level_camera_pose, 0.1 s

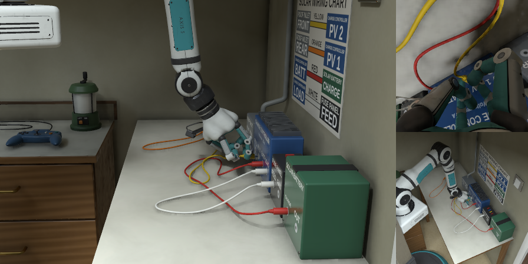R 119 410 1184, 57 82 7, 81 -57 11, 26, tips 0 28 100, 26 -8 108, 13 13 147, -11 12 145, -25 -8 109. Base. Camera 456, 0 28 96, 100 0 0
R530603546557582507581443511026t500500500i500500500m500500500r500500500l500500500 B500500500

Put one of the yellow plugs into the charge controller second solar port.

R532602546557582507581443511009m488498496r513497494l501500500
